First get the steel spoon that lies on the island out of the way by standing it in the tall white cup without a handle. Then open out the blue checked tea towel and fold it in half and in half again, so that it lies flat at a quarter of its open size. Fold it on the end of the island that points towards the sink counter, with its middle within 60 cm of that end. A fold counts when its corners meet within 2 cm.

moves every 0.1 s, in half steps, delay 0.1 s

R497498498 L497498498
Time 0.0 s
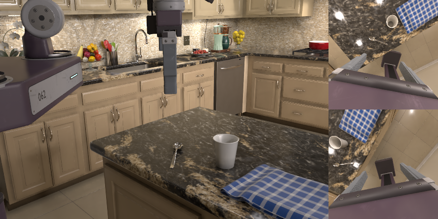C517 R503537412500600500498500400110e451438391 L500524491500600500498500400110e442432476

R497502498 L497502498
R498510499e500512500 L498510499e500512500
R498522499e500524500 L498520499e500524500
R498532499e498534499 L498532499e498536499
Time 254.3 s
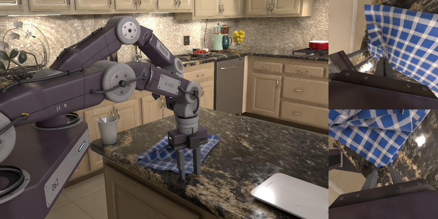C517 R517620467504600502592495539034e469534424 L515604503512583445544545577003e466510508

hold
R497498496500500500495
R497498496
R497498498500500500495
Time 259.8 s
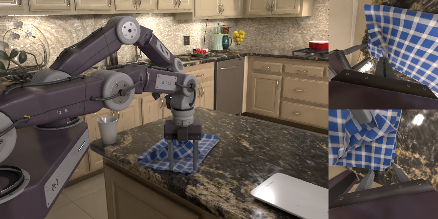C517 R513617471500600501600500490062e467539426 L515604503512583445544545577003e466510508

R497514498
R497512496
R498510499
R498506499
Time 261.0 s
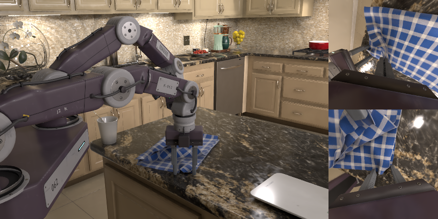C517 R514620471500600504600500493048e468539425 L515604503512583445544545578003e466510508

hold
R498502495
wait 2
R500502496500496500495
R501502494500492500490
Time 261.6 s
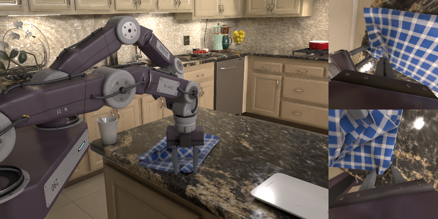C517 R514620471500600505600500494048e469539425 L515604503512583445544545577003e466510508

R504502493500492500500
R504502493498492499500
R501502494498494499500
hold
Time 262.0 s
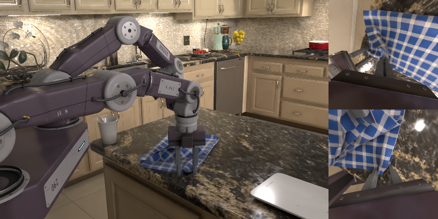C517 R516620471500600504600500500038e469542425 L515604503512583445544545578003e466510508

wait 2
R497498496
R497494496500500500505
R497486496503504499500
R500478496507508499516
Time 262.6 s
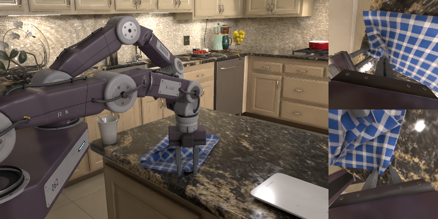C517 R516620471500600504600500500038e469539425 L515604503512583445544545577003e466510508

R500468496512510500500
R501464494516512500505
R498460487523512499500
R495462481526508498500
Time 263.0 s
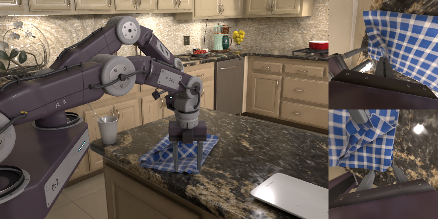C517 R516614470501599514600500492059e469524420 L515604503512583445544545577003e466510508

R494474483517504498500
hold
R497498496
hold
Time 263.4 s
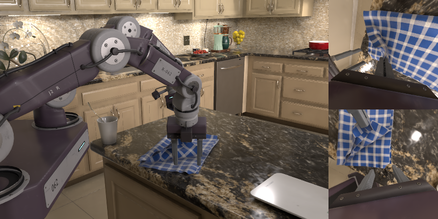C517 R516609468503597524599500490059e468517416 L515604503512583445544545578003e466510508

R496498500502502501500
R489498508520508502500
R482496515539518503500
R479494518547522506500
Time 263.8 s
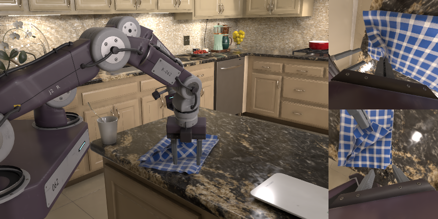C517 R515610469503594533599502486059e467513413 L515604503512583445544545577003e466510508

R481492517547524506500
R483492518548524504500
R484492516548524504500
R484492516548524504500
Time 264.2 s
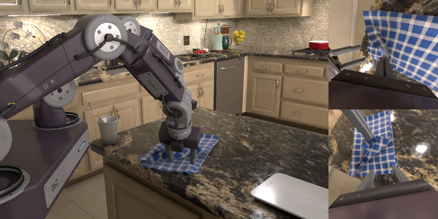C517 R511608474508578562595514471059e468509408 L515604503512583445544545577003e466510508

R485490515548524504500
R486490513548524504500
R488490514549524502500
R488488514549526502500
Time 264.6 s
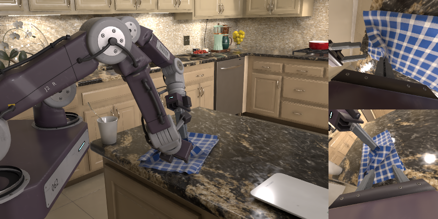C517 R508607477518553583588529462059e472514407 L515604503512583445544545578003e466510508

R487488511546524503500
R490492506529514502500
R495496502512504500500
R496498500504500500500
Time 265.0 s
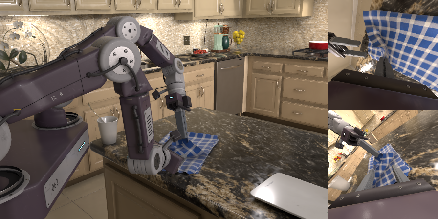C517 R506605479530532590582540459059e474521410 L515604503512583445544545578003e466510508

hold
hold
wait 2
R498498499
hold
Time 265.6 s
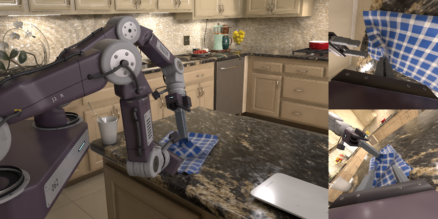C517 R506605479529531590582540460059e474522410 L515604503512583445544545578003e466510508

R498498499
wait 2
R495496488 L505500478501498503500
R491496479 L515502456502496508500
R490496472 L518510439507498516500
R490496472 L518520435512500523500
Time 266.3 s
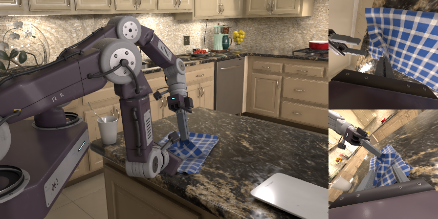C517 R505605477529531590582540459059e475521409 L517604497509584446541546579003e469510503

R490496474 L517528441516500525500
R490496476 L516534451517500523500
R492496486 L512534466521500521500
L510530478524502518500
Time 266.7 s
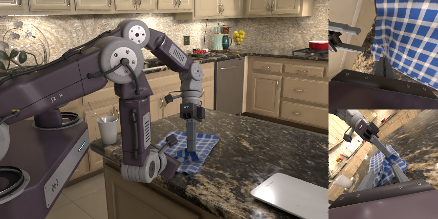C517 R504605472529531590582540459059e476520406 L521611486493590456533543584003e478516494

L508522490524502511500
L504516500522504505521
L501508503518502501500
L498502499513500498500
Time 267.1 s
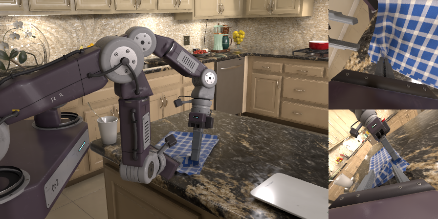C517 R503605472529531590582540460059e476520406 L523616484485595472532532589014e481518488

L497498498509500496500
L497494498511502497500
L499482497517502498500
L497468496526502498506
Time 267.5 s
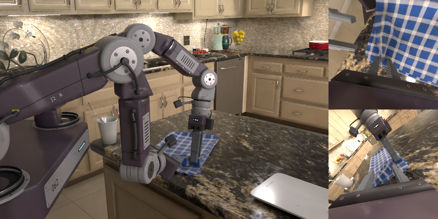C517 R503605472529531590582540460059e476520406 L523616485486597480533523592024e480514484

L496450491535500499500
L493442484537500500500
L493458487525500500500
hold
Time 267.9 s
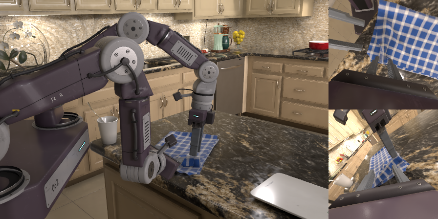C517 R503604471529531591582540460059e476520406 L523606483488599503533501594030e476506475

hold
hold
hold
R479504488504508514467 L489500491507538504508
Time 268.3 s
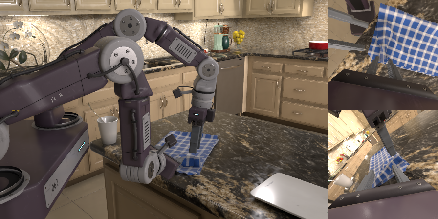C517 R504605472529531590582540460059e476520406 L523605483487599505533500594030e476506475

R461510480509516530500 L483502486513574505500
R453514478510520535500 L480504482515590506500
R453514478511520534500 L482504483515590506500
R452514480511520534500 L484504484517590507500
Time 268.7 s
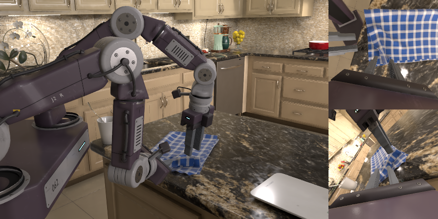C517 R496607468533533589567558454026e475522409 L520606480490597520576495565038e474503467

R452516480510520535500 L484502484517590507500
R453516481510520535500 L485502482515588506500
R455514482509518533500 L486504481515588506500
R471508486507510520500 L486504481515588506500
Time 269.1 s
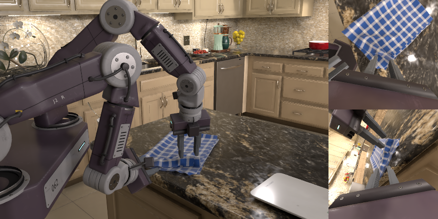C517 R486610464537535586542576450026e473525414 L517607477503594534600495504038e469498460

R490502494503504506500 L487506479515582506500
L488522484511552504500
L490538490506518501500
L493528496503502499500
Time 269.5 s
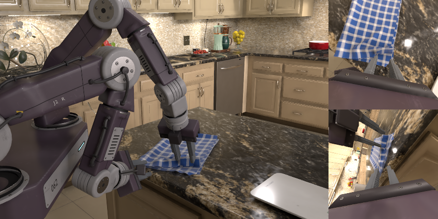C517 R484611463538536585536579451026e473526415 L514611473518591538590501457038e468498456

L497510498
hold
hold
hold
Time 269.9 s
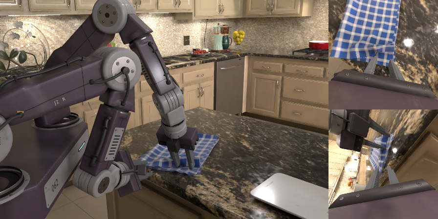C517 R484611463538536585536579451026e473526415 L514614473518591538590500457038e469499456

hold
L499498502
L499498502
hold
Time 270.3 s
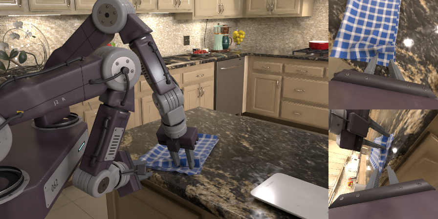C517 R484611463538536585536579451026e473526415 L514614473518591538590500457038e469499456

hold
L497508501504500497500
L496518500506500497500
L497520498509500496500
L497516498507500495500
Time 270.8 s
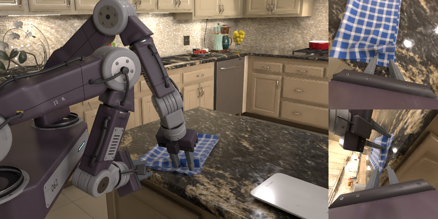C517 R484611463538536585536579451026e473526415 L514617473519589541590500457038e470501454

L497512498505500496500
L497508498
L498504499
L497504501500500500490
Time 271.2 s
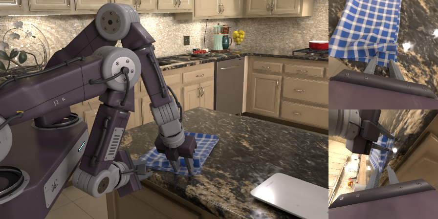C517 R484611463538536585536579451026e473526415 L514619473521587544590500457038e471503452

L495504502
L489504503499500502490
L488504505
L487502507499500502490
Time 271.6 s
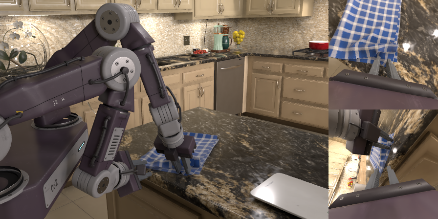C517 R484611463538536585536579451026e473526415 L513619473521587544590499457022e471502452

L485502506
L485504506502500501494
L488502505
L488502505
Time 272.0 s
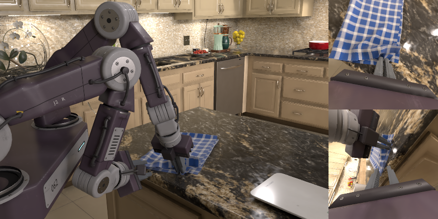C517 R484611463538536585536579451026e473526415 L511619474521587544590500457006e470502452

L491504504499500502500
hold
hold
hold
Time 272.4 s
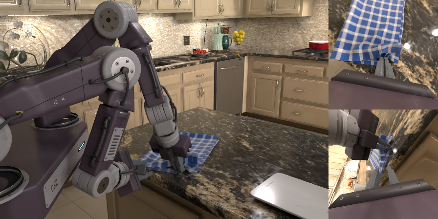C517 R484611463538536585536579451026e473526415 L510619475521587544590500457003e470502453

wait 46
L496502503
hold
L497502501
hold
hold
L497494501496500503500
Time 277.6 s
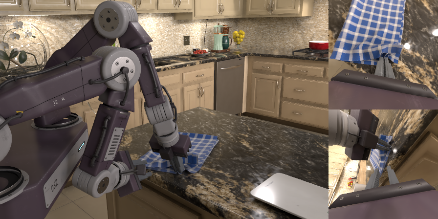C517 R484611463538536585536579451026e473526415 L510619475521587544590500457003e470502453

L496488503491500504500
L497480505478500511500
R497498501 L496474507468500517500
L498474508462500520500
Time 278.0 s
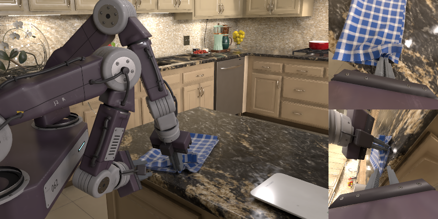C517 R484611463538536585536579451026e473526415 L509616476516593534590501457003e468497461

L500476509456500521500
L500476509451498523500
L501474507444500526500
L501480503452500521500
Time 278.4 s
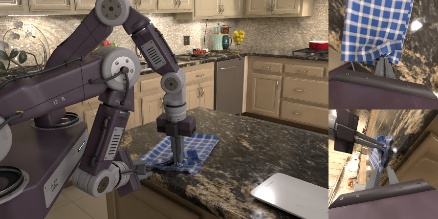C517 R484611463538536585536579451026e473526415 L509611478500600503591501458003e468496475

L501488498
L497496496492500502500
hold
hold
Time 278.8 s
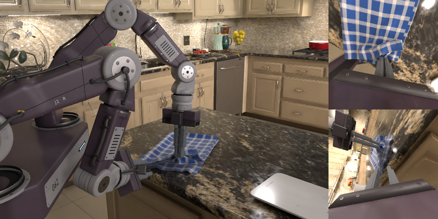C517 R484611463538536585536579451026e473526415 L510609478493599486590500457003e469498479

L498498499
hold
R509498509502502505500
R525498525504506514500
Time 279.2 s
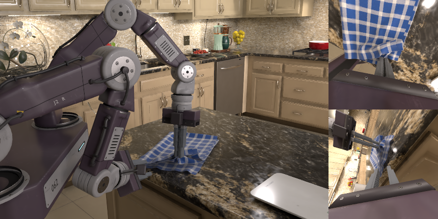C517 R484611463538536585536579451026e473525415 L510609478493599486590500457003e469498480

R539498537503508520500
R543500542501508523500
R541502541500508521500
R533504539498506515500
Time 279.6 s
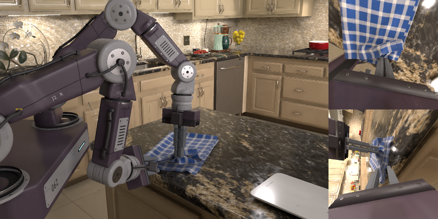C517 R493612472537540584521584451026e470521416 L510609478493599486590500457003e469498479

R525504532500504509496
R516504525
R507502516
hold
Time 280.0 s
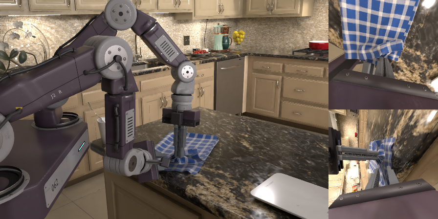C517 R498613479536542583515585450022e468521418 L510609478493599486590500457003e469498479

R500498500
hold
hold
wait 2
R506500497499500497497
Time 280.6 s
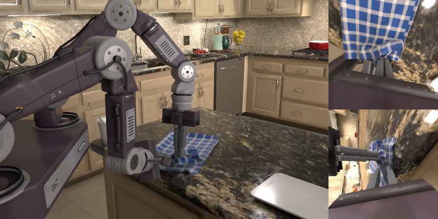C517 R498613479537542583515585450022e468521418 L510609478493599486590500457003e469498479

R514500496497498496490
R515498497497498496500
R514498499499498497492
R510500499
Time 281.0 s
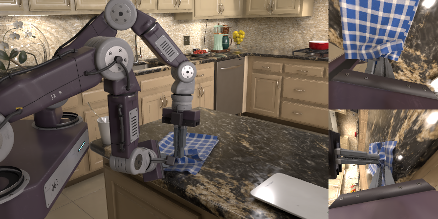C517 R501613479536543583518584449003e469521417 L510609478493599486590500457003e469498479

R506502497501500498495
R503502495
hold
R499498497
